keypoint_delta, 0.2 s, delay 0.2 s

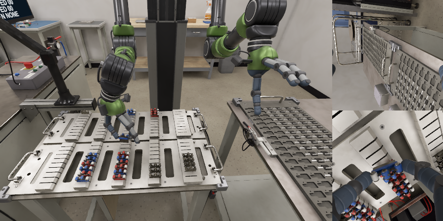R -150 414 394, 20 95 -24, 89 -28 -37, 59, tips 0 -27 146, 12 25 150, -12 74 147. L 272 209 334, 6 47 -88, -3 88 47, 126, tips 0 75 145, 12 -74 147, -12 -74 147. Base. Camera 512, 1 61 80, 100 -2 0

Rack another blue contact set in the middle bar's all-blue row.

R507514595518489453429452398t500502500i500496499m500500500 L500500500i500500500m500500500 B500500500
